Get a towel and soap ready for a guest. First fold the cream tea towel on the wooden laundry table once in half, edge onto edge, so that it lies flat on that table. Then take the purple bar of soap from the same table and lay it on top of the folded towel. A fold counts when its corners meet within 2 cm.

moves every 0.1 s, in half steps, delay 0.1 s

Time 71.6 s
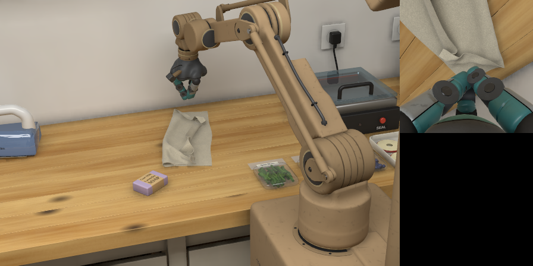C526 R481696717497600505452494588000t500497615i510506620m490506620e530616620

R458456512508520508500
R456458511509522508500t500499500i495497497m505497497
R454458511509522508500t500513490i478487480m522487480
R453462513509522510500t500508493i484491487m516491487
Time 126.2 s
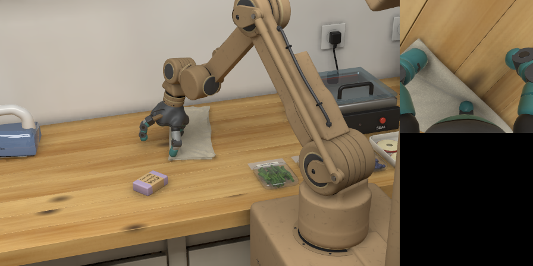C526 R465715675476597502459488590099t500440620i552530620m448530620e527603605

R494498499
R496490500
R499480502
R505468509
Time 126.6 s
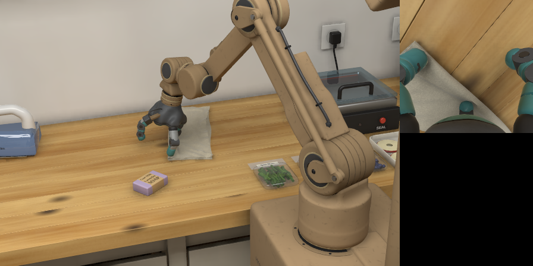C526 R463714675476597502459488590099t500440620i552530620m448530620e527603604

R512462523501496498500
R518474554501488498500
R523492584498480499500
R524502600498478499500
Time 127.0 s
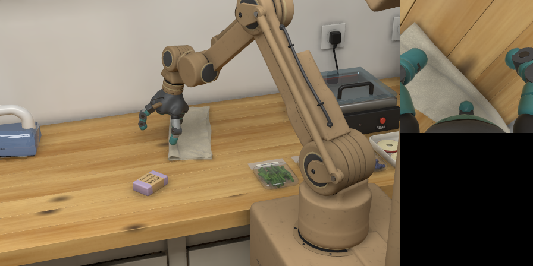C526 R465707681477597501455488588099t500440620i552530620m448530620e529602605

R525502598501478498500
R526500596503478499500
R525500598502478501500
R525500598500478500500
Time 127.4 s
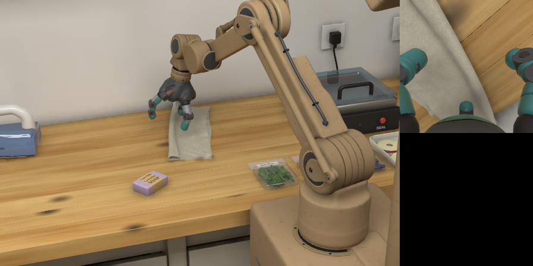C526 R470707699478597497442489581099t500440620i552530620m448530620e529613617

R524504591501480498500
R518516575503482499500
R509526556502486501500
R502530536502492501500
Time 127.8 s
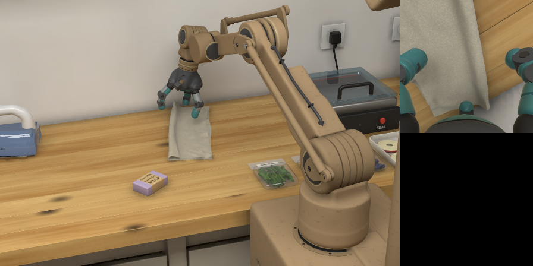C526 R476709722479598493428489569099t500440620i552530620m448530620e530629629

R495528517500496500500
R487516505
R482504501
R481500498
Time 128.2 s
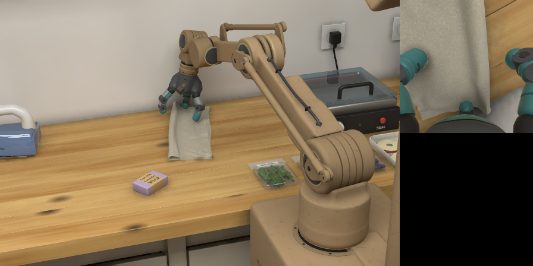C526 R475714727479597492425490566099t500440620i552530620m448530620e529640634

R484500497
R483500499
R483498499
hold
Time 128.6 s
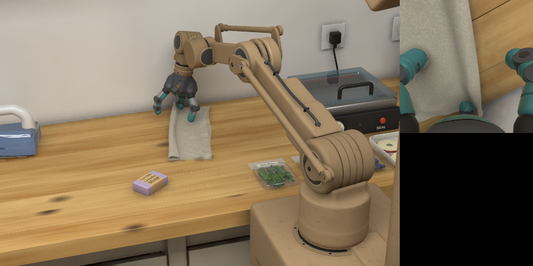C526 R471714727479597492425489566099t500440620i552530620m448530620e527642634

R496500498
hold
hold
R494498498
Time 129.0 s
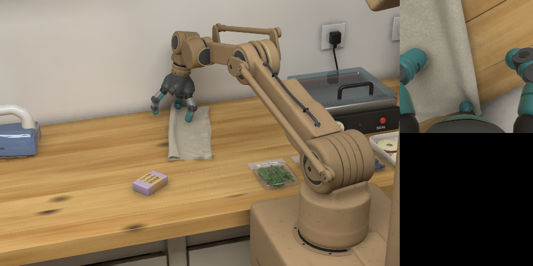C526 R470714727479597492425489566099t500440620i552530620m448530620e526643634

R489498495
R486498496
R486496496
R485496494
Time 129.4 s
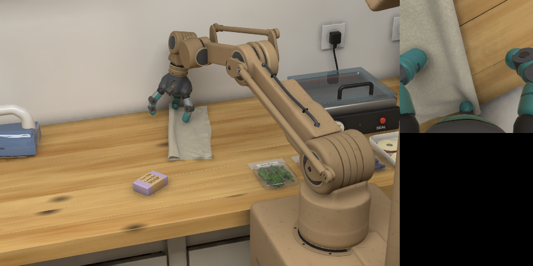C526 R467714726479597492425489566099t500440620i552530620m448530620e525643634

R485496494
R486490496
R490482493
R493460482
